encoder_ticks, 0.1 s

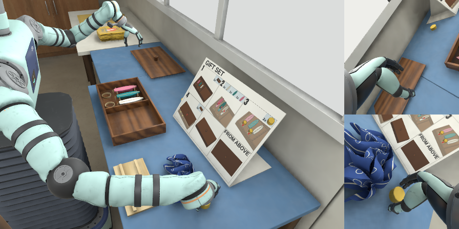R joints 38 62 -16 52 112 -72 -32, 558 -521 19, 0 1 -100, 88 48 0, 56, tips 13 5 105, 18 74 105, 3 74 106. L joints 34 57 4 104 95 -106 39, 526 369 182, -1 0 -100, -96 28 0, 56, tips 13 -5 105, 18 -74 105, 3 -74 105. Torso joints 226. Base. Camera 319 -869 677, 26 74 -62, 95 -32 2
2477,2748,1863,2644,3321,1231,1684,56,13,5,105,18,74,105,3,74,106,2433,2698,2094,3232,3126,844,2489,56,13,-5,105,18,-74,105,3,-74,105,226,0,0,2048

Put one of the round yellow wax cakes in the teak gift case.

2477,2748,1863,2644,3321,1231,1684,47,13,10,105,18,69,105,3,69,106,2433,2698,2094,3232,3126,844,2489,56,13,-6,104,18,-74,105,3,-73,105,226,0,0,2048
